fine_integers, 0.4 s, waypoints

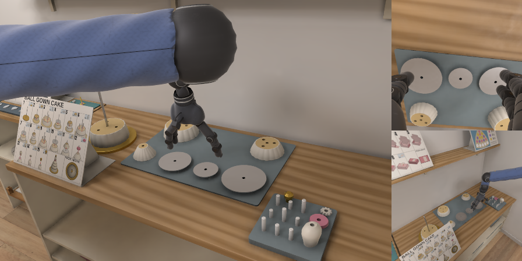R 743 -432 181, 14 2 -99, -4 100 1, 150, tips 0 -87 177, 15 85 178, -15 85 178. Base. Camera -64 -999 788, 72 49 -49, 52 -85 -10
74323,-43229,18078,-660,29964,206,15014,0,-8735,17650,1517,8548,17806,-1517,8510,17823,0,0,0

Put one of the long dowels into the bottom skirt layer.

70616,-57656,18566,2467,30602,-21,15048,0,-8745,17645,1517,8588,17793,-1517,8550,17810,2,-4,-5
